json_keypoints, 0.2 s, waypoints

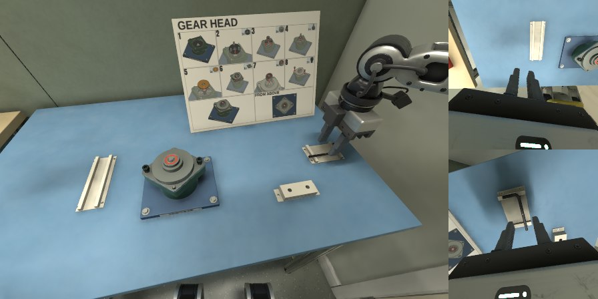R 430 -268 56, 0 0 -100, -98 -18 0, 38. L 318 362 225, 0 0 -100, -8 -100 0, 17. Base. Camera 118 -1 391, 66 0 -75, -1 -100 0
{"right": {"points": [430.0, -268.2, 175.8, 458.6, -262.5, 55.8, 401.5, -273.1, 55.8]}, "left": {"points": [317.9, 362.3, 345.2, 316.8, 344.0, 225.2, 319.8, 380.7, 225.2]}, "base": [0.0, 0.0, 0.000]}

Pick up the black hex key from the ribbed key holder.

{"right": {"points": [428.0, -266.2, 162.8, 456.6, -260.7, 42.8, 399.5, -270.8, 42.8]}, "left": {"points": [318.4, 362.1, 345.0, 317.1, 344.0, 225.0, 320.0, 380.7, 225.0]}, "base": [-0.2, 0.0, 0.000]}
